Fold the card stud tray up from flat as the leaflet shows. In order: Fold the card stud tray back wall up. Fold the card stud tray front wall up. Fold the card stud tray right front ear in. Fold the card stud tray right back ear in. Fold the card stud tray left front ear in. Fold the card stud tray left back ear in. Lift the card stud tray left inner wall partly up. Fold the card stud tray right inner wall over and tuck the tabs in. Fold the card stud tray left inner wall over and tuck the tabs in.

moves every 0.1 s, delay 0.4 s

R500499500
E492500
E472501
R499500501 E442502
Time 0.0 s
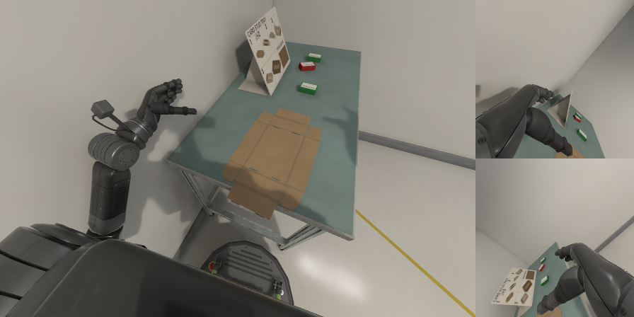C555 R622542308448515584585501553096t515488623i521606624m504606625r487607622l472604602e614604217 L461565350586513549546519413096t515512623i521394624m504394625r487393622l472396602e406620255 E517549

L499499501 E409503
E379504
E356505
E343505
E341505
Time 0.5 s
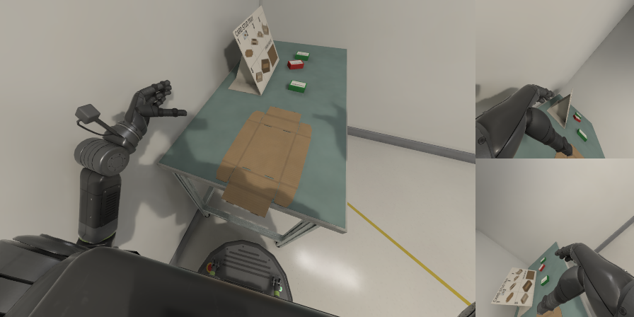C555 R614542319440515579580501560096t515488623i521606624m504606625r487607622l472604602e615604227 L450565345582513556554519418096t515512623i521394624m504394625r487393622l472396602e404620246 E512550

E349505
E366504
E392503
E426502
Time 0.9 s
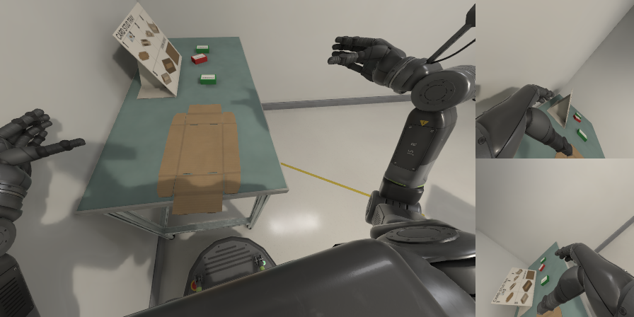C556 R563542361411515544544501590096t515488623i521606624m504606625r487607622l472604602e604604279 L404564311548513587585519451096t515512623i521394624m504394625r487393622l472396602e407620202 E485551

hold
hold
hold
hold
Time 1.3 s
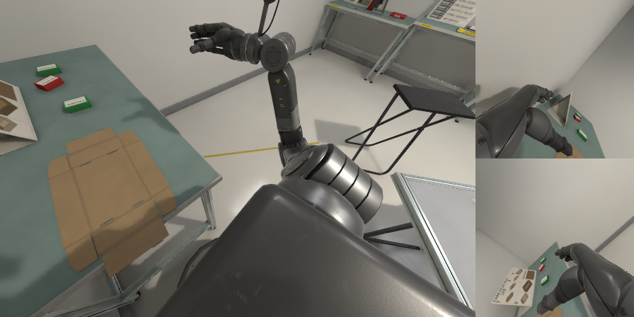C555 R467542371403515478478501598096t515488623i521606624m504606625r487607622l472604602e551604334 L374565233483513598597519515096t515512623i521394624m504394625r487393622l472396602e446620150 E446552

hold
hold
hold
R500497500e507494502 L500497500
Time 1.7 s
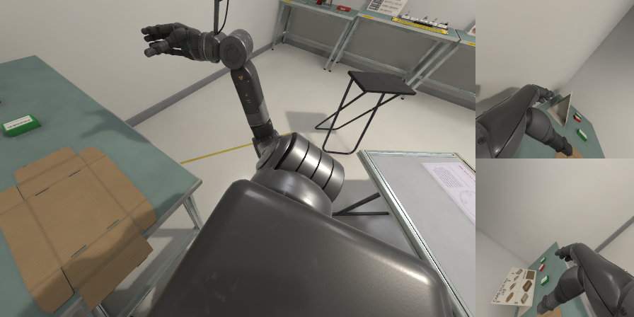C554 R448543366407515465465501594096t515488623i521606624m504606625r487607622l472604602e536604340 L375565216469513594594519528096t515512623i521394624m504394625r487393622l472396602e457620144 E438552

R501489499e522480505 L501490499e501496509
R501480499e532465506 L501480499e502490515
R501473499e533456506 L501474499e502484516
R500472500e528456505 L500473500e501480513
R499476500500500500500e523459503 L499476500500500500500e502480512
R498482500e520465500 L497482500e505482511
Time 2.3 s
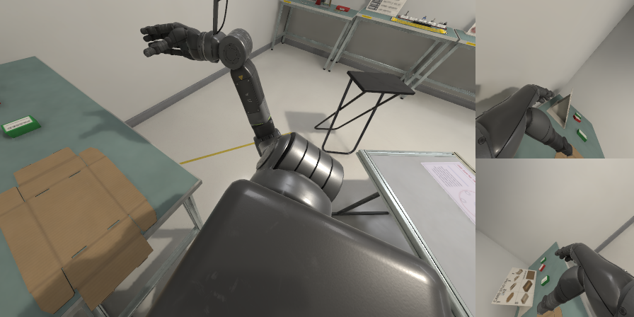C554 R448542366408515465465501594096t515488623i521606624m504606625r487607622l472604602e539603341 L375564216469513594594519528096t515512623i521394624m504394625r487393622l472396602e457621145 E438552

R497492500e516476500 Le505490509
Re509489501
L499501500500500499500
hold
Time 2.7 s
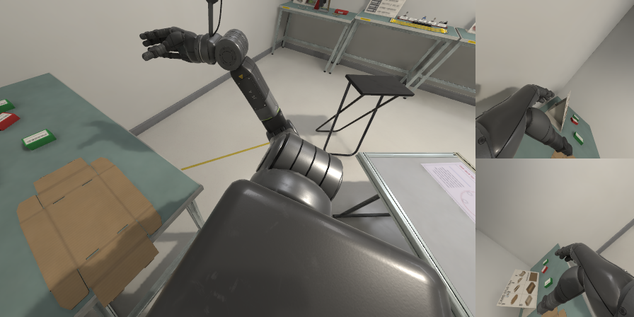C553 R443542368408515465465500594096t515488623i521606624m504606625r487607622l472604602e545595346 L371564217469512594594520529096t515512623i521394624m504394625r487393622l472396602e453624153 E438552

hold
hold
B499498501
B497491505
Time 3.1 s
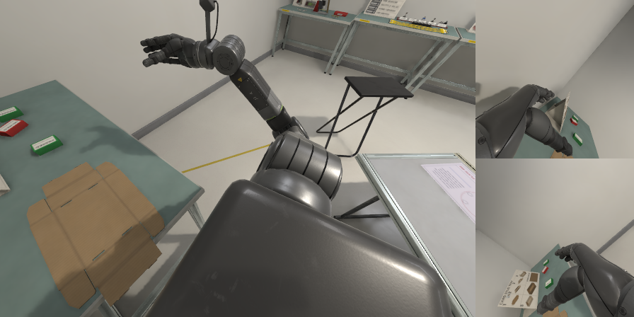C553 R442544368408515465465501593096t515488623i521606624m504606625r487607622l472604602e548593347 L370566218469513594594519528096t515512623i521394624m504394625r487393622l472396602e453625156 E438552

B493480511
B489468518
B485458524
B482449529
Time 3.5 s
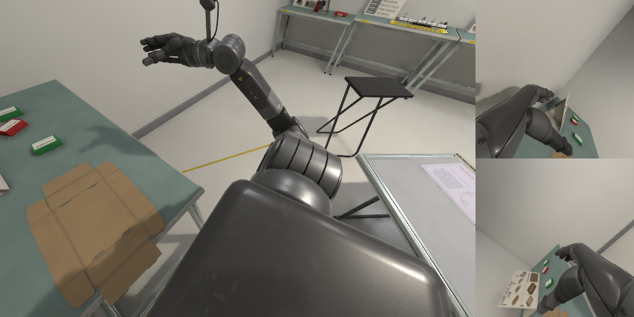C553 R442543368408515465465500594096t515488623i521606624m504606625r487607622l472604602e549593347 L370566218469513594594519528096t515512623i521394624m504394625r487393622l472396602e453625156 E438552

R502500502 B480442532
B479438534
B479438535
B480439535
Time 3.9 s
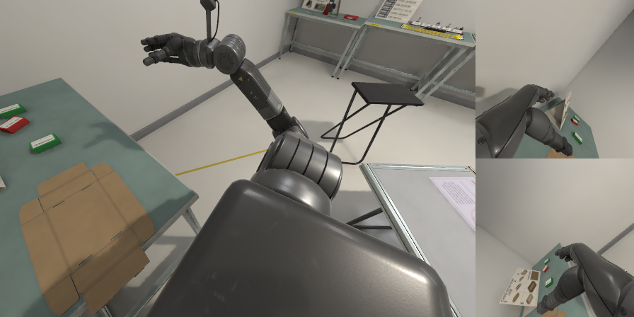C553 R442543369408515465465500594096t515488623i521606624m504606625r487607622l472604602e548593345 L370566219469513594594519528096t515512623i521394624m504394625r487393622l472396602e451625155 E438552

B481442532
B483449528
L497501499 B485458524
B488468519
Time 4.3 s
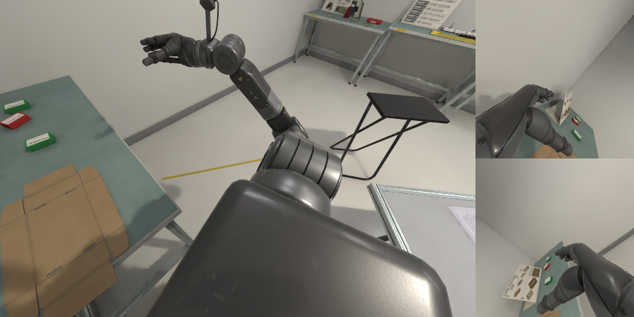C553 R442544368407515465465500594096t515488623i521606624m504606625r487607622l472604602e547593344 L370565218469513594594519528096t515512623i521394624m504394625r487393622l472396602e449625154 E438552

B493480511
B497491505
B500494504
B502489509
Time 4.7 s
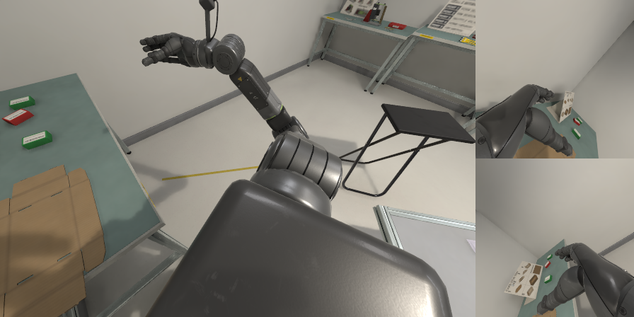C553 R441544368407514465465501594096t515488623i521606624m504606625r487607622l472604602e547593344 L369565218469513594594519528096t515512623i521394624m504394625r487393622l472396602e450625154 E438552

B503480517
B504471524
B506463531
B508456537
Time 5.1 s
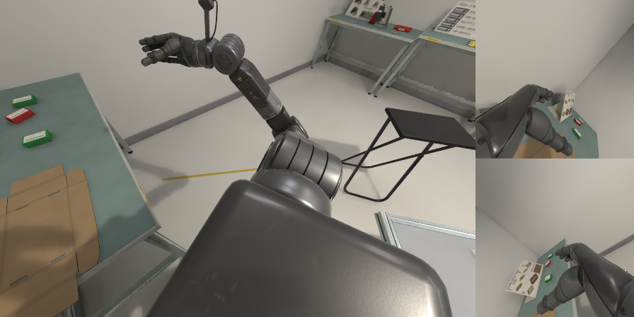C553 R441543368408515465464500593096t515488623i521606624m504606625r487607622l472604602e549593347 L369566218469512594594519529096t515512623i521394624m504394625r487393622l472396602e453625156 E438552

B509450542
B510445546
B510441550
B511438553
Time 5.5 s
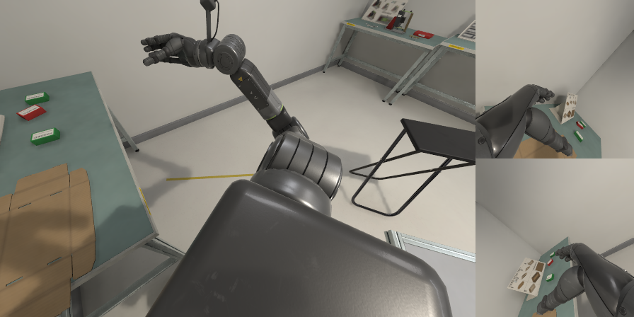C553 R442543369407515465465500594096t515488623i521606624m504606625r487607622l472604602e549593344 L370566219469512594594519528096t515512623i521394624m504394625r487393622l472396602e451625155 E438552

B512436554
B513434556
B512434557
B512436554
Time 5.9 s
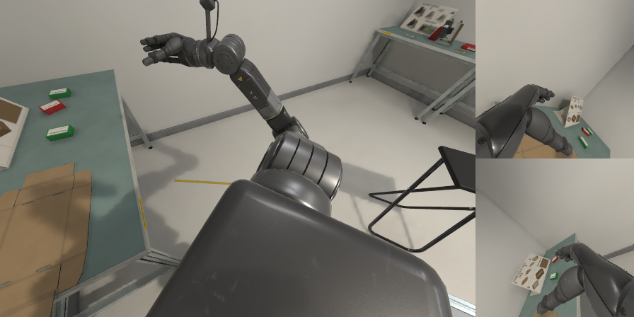C553 R442543368408515465465500594096t515488623i521606624m504606625r487607622l472604602e549593343 L370566218469513594594519528096t515512623i521394624m504394625r487393622l472396602e450625154 E438552

B511438552
B511442549
B509447545
B508452541
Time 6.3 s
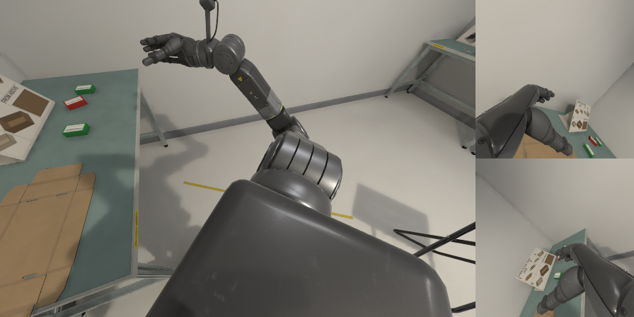C553 R442544369408515465465501594096t515488623i521606624m504606625r487607622l472604602e549593342 L370566218469513594594519528096t515512623i521394624m504394625r487393622l472396602e450625153 E438552

B507459535
B506466529
B504473522
B503481515
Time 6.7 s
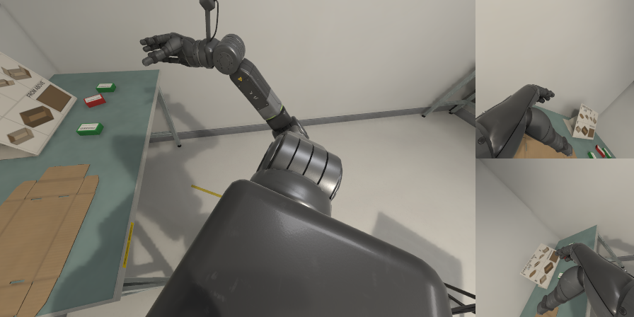C553 R442544368408515465465501594096t515488623i521606624m504606625r487607622l472604602e549593343 L370566218469513594594519528096t515512623i521394624m504394625r487393622l472396602e451625153 E438552

B501491507
B503495506
B508491513
B517482525
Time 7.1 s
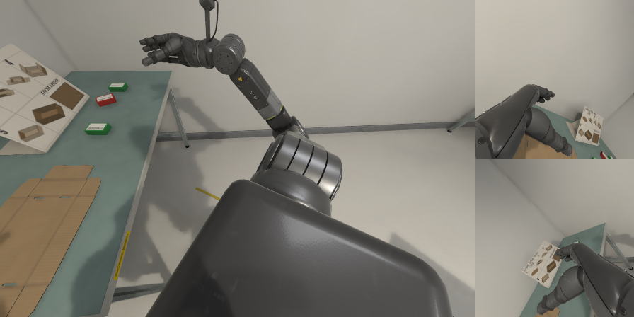C553 R442544368408515465465501594096t515488623i521606624m504606625r487607622l472604602e548593345 L370566218469513594594519528096t515512623i521394624m504394625r487393622l472396602e452625154 E438552

B526473537
B534465548
B540460556
B545456562
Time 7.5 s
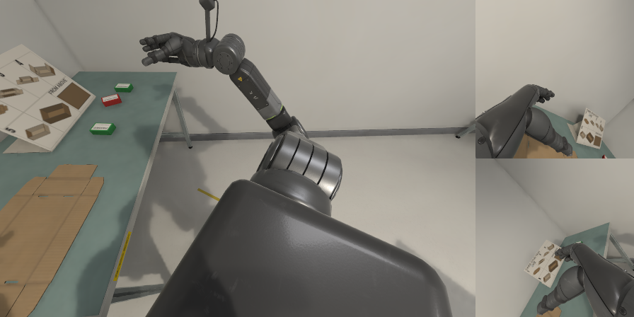C553 R442543368408515465464500593096t515488623i521606624m504606625r487607622l472604602e549593347 L370566218469512594594519529096t515512623i521394624m504394625r487393622l472396602e452625157 E438552

B547454565
B548453567
B547455565
B543458560
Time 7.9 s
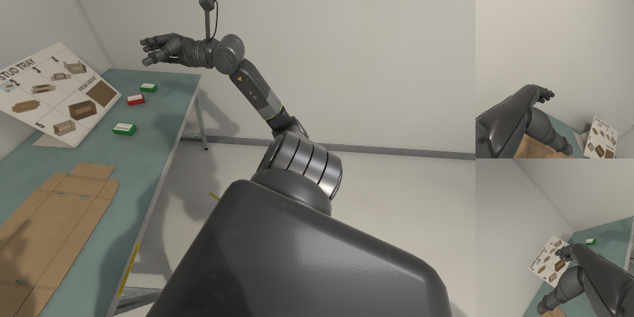C553 R441544369407515465465501594096t515488623i521606624m504606625r487607622l472604602e551593343 L369566218469513594594519528096t515512623i521394624m504394625r487393622l472396602e451625154 E438552

B537463552
B530469543
B523477533
B513487520
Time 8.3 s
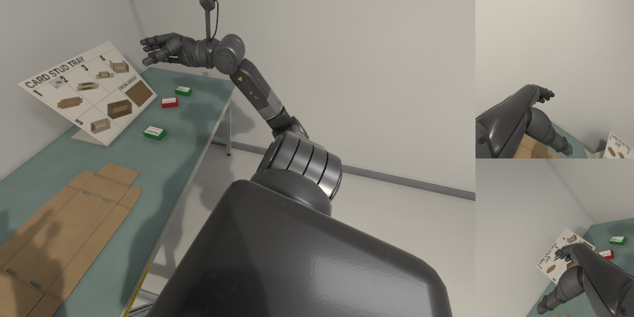C553 R442544368408515465465501594096t515488623i521606624m504606625r487607622l472604602e551593342 L370566218469513594594519528096t515512623i521394624m504394625r487393622l472396602e452625153 E438552

hold
hold
hold
hold
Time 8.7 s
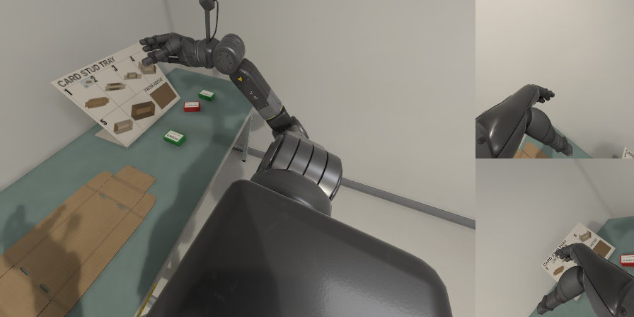C553 R442544368408515465465501593096t515488623i521606624m504606625r487607622l472604602e550593344 L370566218469513594594519528096t515512623i521394624m504394625r487393622l472396602e453625153 E438552

hold
hold
hold
hold
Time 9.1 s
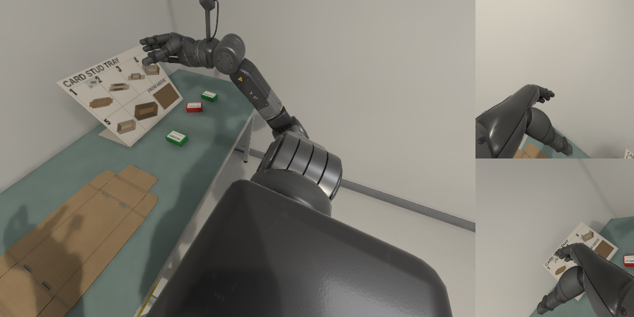C553 R442543368408515465465500593096t515488623i521606624m504606625r487607622l472604602e548593347 L370566218469512594594519529096t515512623i521394624m504394625r487393622l472396602e453625156 E438552

hold
E510499
E533497
E566494
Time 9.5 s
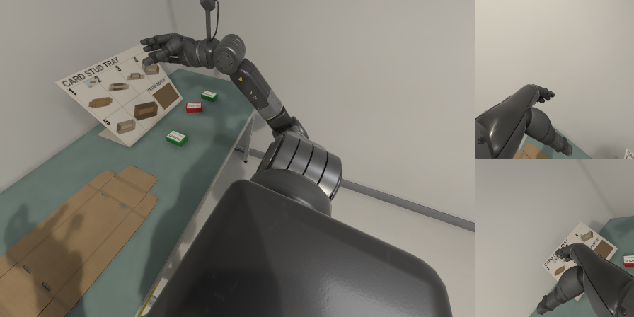C553 R442544368408515465465501594096t515488623i521606624m504606625r487607622l472604602e548593346 L370566218469513594594519528096t515512623i521394624m504394625r487393622l472396602e453625155 E438552

E600491
E627488
E645487
E652486
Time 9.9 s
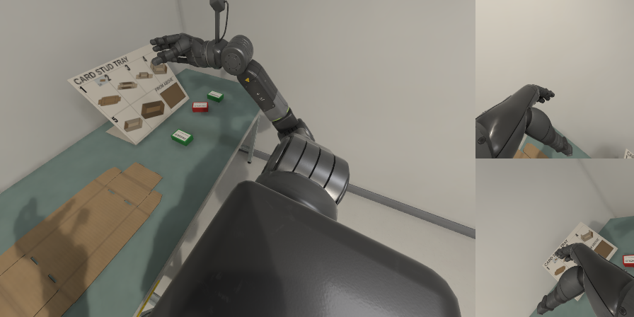C553 R451544372405515471471500596096t515488623i521606624m504606625r487607622l472604602e556593343 L369566227475513596596519522096t515512623i521394624m504394625r487393622l472396602e448625159 E442552

E647487
E629488
E600491
E564494
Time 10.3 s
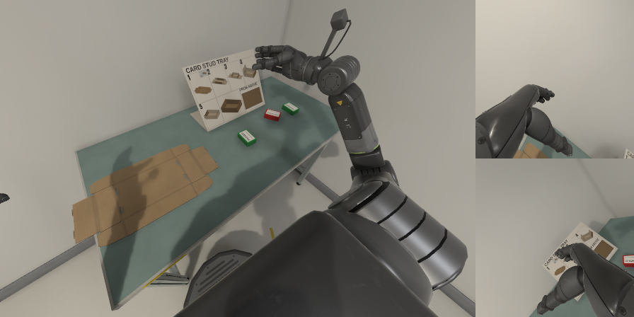C551 R528544377404515522522500597096t515488623i521606624m504606625r487607622l472604602e604594300 L385566292526513596594519472096t515512623i521394624m504394625r487393622l472396602e419626194 E472549

hold
hold
hold
hold
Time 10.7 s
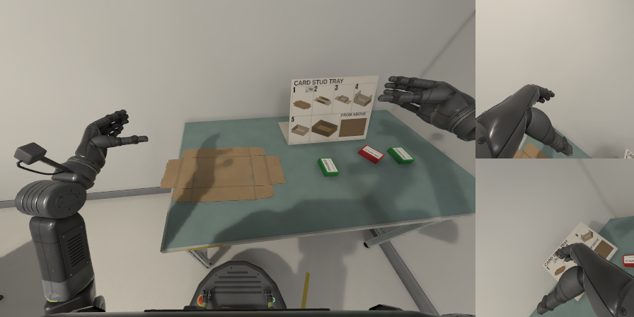C549 R598545342428515568568500573096t515488623i521606624m504606625r487607622l472604602e625594237 L432567341571513569567519428096t515512623i521394624m504394625r487393622l472396602e412626239 E502546

hold
hold
L504504503501505506500t500499500i500501500m500502500r500502500l500501501
L509508506502511511500t500493501i500507501m500507500r500507500l500505503
L512510508502514515500t500491501i500508501m500511500r500511500l500508504
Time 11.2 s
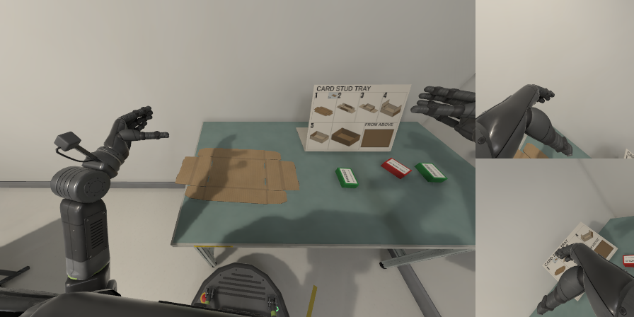C548 R606545335433515573574500568096t515488623i521606624m504606625r487607622l472604602e625595227 L440567346576513564561519423096t515512623i521394624m504394625r487393622l472396602e413627245 E506546

L512510508502514515500t500492501i500507501m500505500r500505500
L513510507503514515500t500495500i500505500m500505500r500505500l500502501
L513510507503514515500t500492501i500504501m500502500l500501501
L513510507503514514500t500499500i500501500r500502500
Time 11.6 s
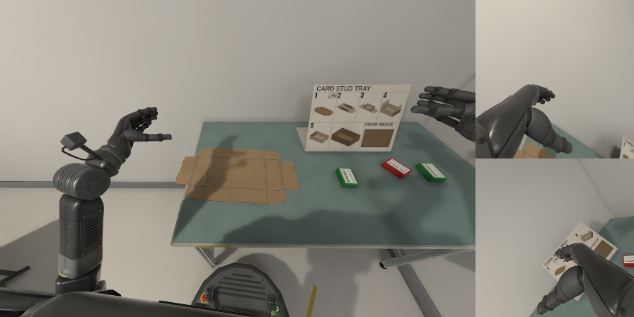C548 R606545335433515573574500568096t515488623i521606624m504606625r487607622l472604602e625595228 L443570347580519557552526418093t515507624i521400625m504399625r488398622l472399604e407624245 E506546

L513510507503513514500m500501500
L514511506504513515500
L515512506505513515500
L515513505506513515500
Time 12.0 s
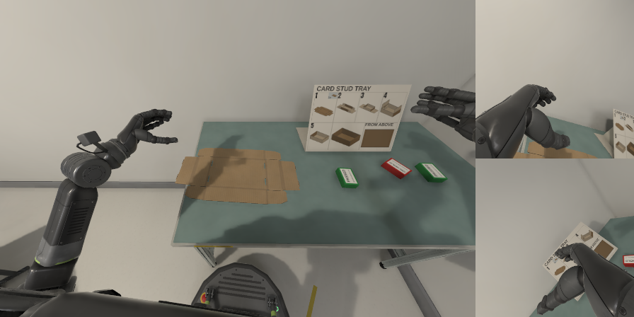C548 R606545335433515573574500568096t515488623i521606624m504606625r487607622l472604602e626595227 L448574349584535542529537412078t515498625i521406626m504405625r488405622l472404606e394615247 E506546

L515514504507513514500
L515515502508513514500
L515516502510512514500
L515516501511511513500
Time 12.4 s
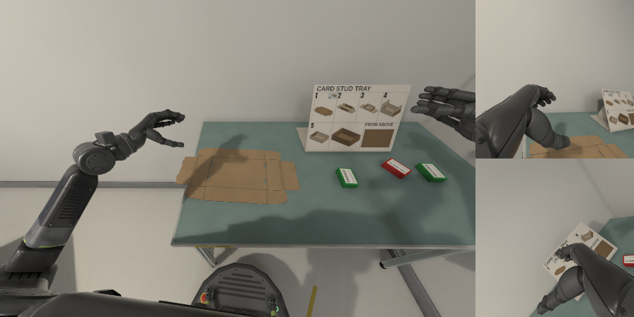C548 R606545335433515573574500568096t515488623i521606624m504606625r487607622l472604602e626595227 L454580351582549529504546411080t515500624i521406626m504406625r488405622l472406607e385605253 E506546

L516517500512511512500
L516518499512511512500
L515519498513511511500
L515519497514510511500
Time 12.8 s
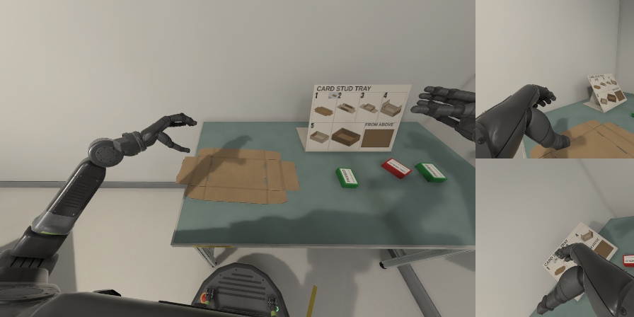C548 R606545335433515573574500568096t515488623i521606624m504606625r487607622l472604602e626595227 L460586351576562522480554419080t515500624i521406626m504406625r488405622l472406607e384602258 E506546

L515519497515510510500
L515519497515510510500
L514519497515510510500
L515520497515511510500
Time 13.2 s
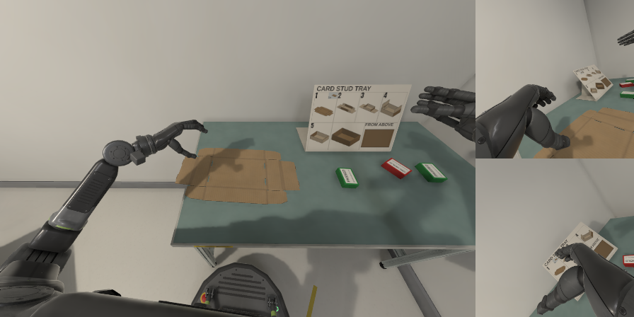C548 R606545335433515573574500568096t515488623i521606624m504606625r487607622l472604602e625595227 L466594351569569523459562433080t515500624i521406626m504406625r488405622l472406607e387604262 E506546

L514518497514510510500
L509512498509507506500
hold
hold
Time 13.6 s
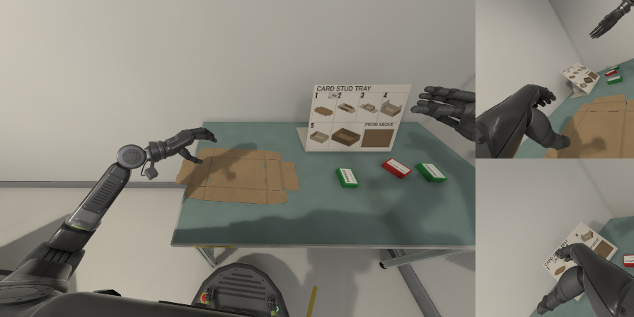C548 R606545335433515573574500568096t515488623i521606624m504606625r487607622l472604602e625595227 L472602350562573529443567453080t515500624i521406626m504406625r488405622l472406607e391608263 E506546

hold
hold
hold
hold
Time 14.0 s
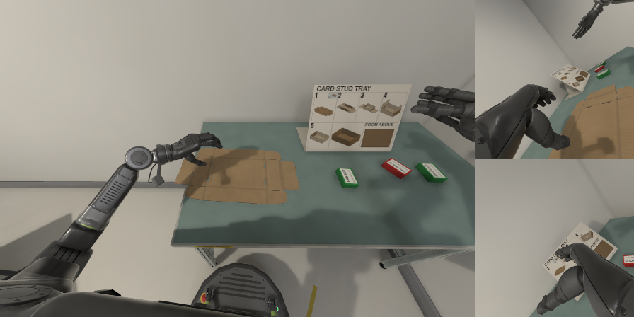C548 R606545335433515573574500568096t515488623i521606624m504606625r487607622l472604602e625595227 L475606349559574531435567465080t515500624i521406626m504406625r488405622l472406607e394610264 E506546

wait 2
R497499501500499502500
R493499501500497505500
R488499502500495509500e499501502
R484498503500492513500e499501503
R480497504500490516500e499502504
R477495504501489520500e498503506 L499500500
R473493504500487525500e497504506
